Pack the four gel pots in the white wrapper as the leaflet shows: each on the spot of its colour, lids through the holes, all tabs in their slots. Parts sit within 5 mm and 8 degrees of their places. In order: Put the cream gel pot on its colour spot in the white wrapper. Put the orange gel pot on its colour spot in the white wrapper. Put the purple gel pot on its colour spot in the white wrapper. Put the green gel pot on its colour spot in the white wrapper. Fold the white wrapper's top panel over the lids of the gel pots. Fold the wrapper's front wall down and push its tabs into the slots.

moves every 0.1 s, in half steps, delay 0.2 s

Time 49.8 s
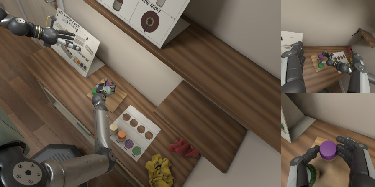C559 R489757407511558580599500486043t500470644i523530646m500531646r477533646e499694276 L447672414586545522543458420126t500576645i523426647m500426647r477426647e309628395

R503438495i500494500m500490499
R504420489t500512497i500496500m500489498r500487498e530482487
R512420472t500513497e537480473
R524436447500498500500e541482449
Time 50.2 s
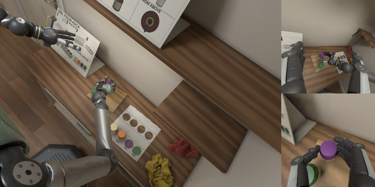C559 R490748406511558580599500486041t500471644i523523645m500530647r477533647e501693274 L447672414586545522543458420126t500576645i523426647m500426647r477426647e309628395

R535460424500494500500e544482428
R544480409e543480414
R547494404500494500500e536476409
R547498402500492500500e533470408
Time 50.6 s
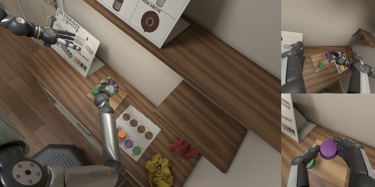C559 R495736394510558581599499488041t500471644i523521645m500530647r477532647e511689263 L447672414586545522543458420126t500576645i523426647m500426647r477426647e309627395

R545498403502492501500e530466409
R545500405502494501500e524462410
R547500402500494500500e520456413
R547498402500494500500e517452418
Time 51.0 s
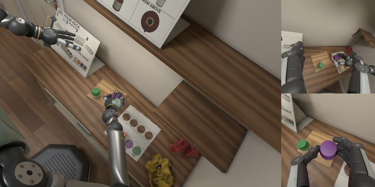C559 R505736373505558581600500493041t500471644i523521645m500530647r477532647e518683243 L447672414586545522543458420126t500576645i523426647m500426647r477426647e309627395

R547500402500494500500e513448419
R547498402500494500500e509444424
R545498405500494500500e504442429
R545498405500494500500e501440434
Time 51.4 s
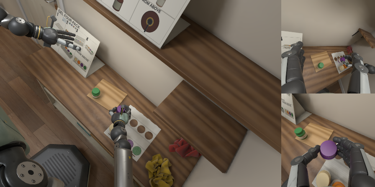C559 R515736352502558581600500498041t500471644i523521645m500530647r477532647e522672224 L447672414586545522543458420126t500576645i523426647m500426647r477426647e309628395

R545500405500494500500e500440438
R545500403500494500500e497440445
R547500402500494500500e495440452
R544506407500494500500
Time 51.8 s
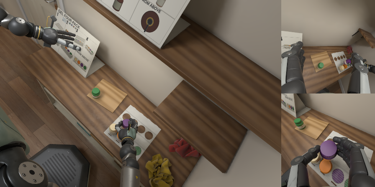C559 R525736332498558581600500502041t500471644i523521645m500530647r477532647e522659209 L447672414586546522543458420126t500576645i523426647m500426647r477426647e309627396

R535524424500494500500
R517548453
R507556476
R497548495
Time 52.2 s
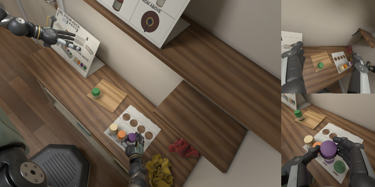C559 R534740314495558581600500507041t500471644i523521645m500530647r477532647e521648200 L447672413586545522543458420126t500576645i523426647m500426647r477426647e309627396

R496532501
R496514499
hold
hold
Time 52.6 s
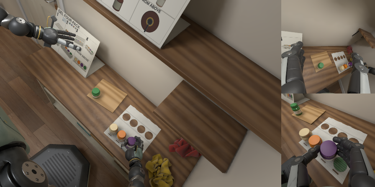C559 R534750313495558581600500507041t500471644i523521645m500530647r477532647e520654202 L447672414586546522543458420126t500576645i523426647m500426647r477426647e309627396

hold
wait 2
R498496500
hold
hold
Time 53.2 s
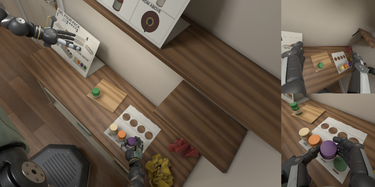C559 R534750313495558581600500507041t500471644i523521645m500530647r477532647e520655202 L447672414586546522543458420126t500576645i523426647m500426647r477426647e309627396

hold
R497512503
R493526506
R493532506
R495528503
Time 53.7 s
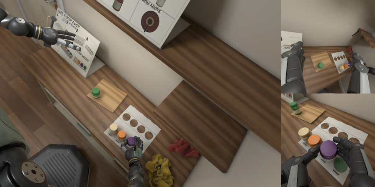C559 R534752313495558581600500507041t500471644i523521645m500530647r477532647e520656202 L447672413586545522543458420126t500576645i523426647m500426647r477426647e309627396

R496524501
R498518499
R500510498
hold
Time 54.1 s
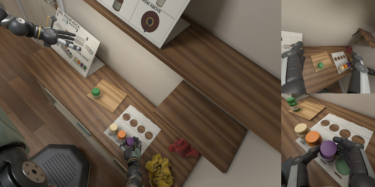C559 R533758314495558581600500507041t500471644i523521645m500530647r477532647e519661205 L447672414586546522543458420126t500576645i523426647m500426647r477426647e309627396

hold
hold
Rt500510498m500492498r500491498
Rt500503500m500497500r500497500
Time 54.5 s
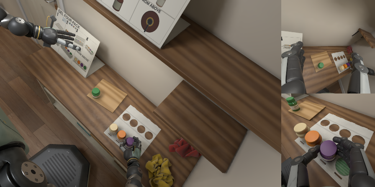C559 R533758315495558581600499507041t500471644i523521645m500530647r477532647e519662205 L447672414586545522543458420126t500576645i523426647m500426647r477426647e309627396

Rt500500499m500501500r500501500
R499504496t500500499i500501500
Rt500500499i500502500m500502500r500501500
Rr500501500
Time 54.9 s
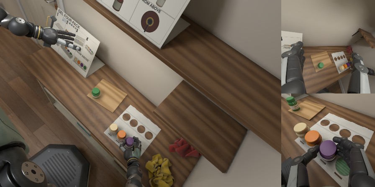C559 R533758314495558581600500507044t500469645i523521645m500530647r477533647e519662205 L447672414586545522543458420126t500576645i523426647m500426647r477426647e309627396

Rt500498500i500504500m500503500r500503500
Rt500493501i500510501m500506500r500506500
Rt500489501i500515501m500509500r500508500
Rt500491501i500513501m500506500r500506500
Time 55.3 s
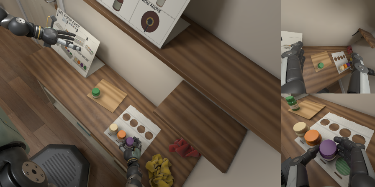C559 R533759314495558581600500507048t500467644i523524645m500533647r477535647e518662205 L447672414586546522543458420126t500576645i523426647m500426647r477426647e309627396

Rt500496500r500502500
Ri500504500r500499500
R498494499
R499476496
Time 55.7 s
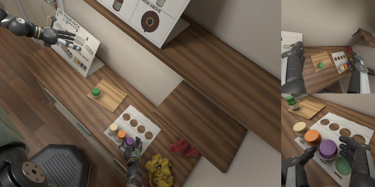C559 R533759314495558581600500507063t500459645i523538646m500539647r477541647e518662205 L447672413586546522543458420126t500576645i523426647m500426647r477426647e309627396

R499452494
R492430500
R482424512
R464444539
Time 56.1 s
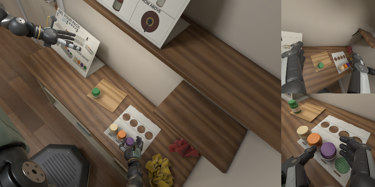C559 R533752314495558581600500506062t500459645i523539646m500539647r477540647e519658203 L447672414586545522543458420126t500576645i523426647m500426647r477426647e309627396

R444468567e509516522
R435488581
R434498584
R432500584
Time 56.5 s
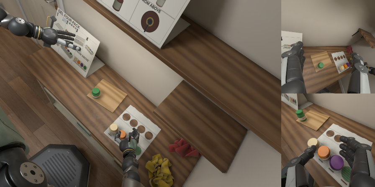C559 R524742324495558581600500506062t500459645i523539646m500539647r477540647e520655203 L447672413586546522543458420126t500576645i523426647m500426647r477426647e309627396

R430500585
R432500584
R433500582
R434500584e491554574
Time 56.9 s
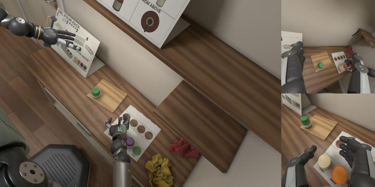C559 R509742343495558581600500506062t500459645i523539646m500539647r477540647e520668214 L447672414586546522543458420126t500576645i523426647m500426647r477426647e309628396

R434500584e490550578
R434500584e482548580
R431500582500498500500
R433500580
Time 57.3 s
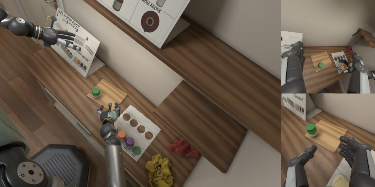C559 R495743362495558581600500506062t500459645i523539646m500539647r477540647e518680229 L447672414586546522543458420126t500576645i523426647m500426647r477426647e309628396

R435500579
R437498579e469532586
R442498574e471524583
R453500554e474516564
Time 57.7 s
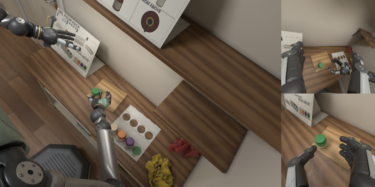C559 R481743380494558581600500507062t500459645i523539646m500539647r477540647e511690247 L447672414586545522543458420126t500576645i523426647m500426647r477426647e309627396

R470498536
R487500513
R496498501
hold
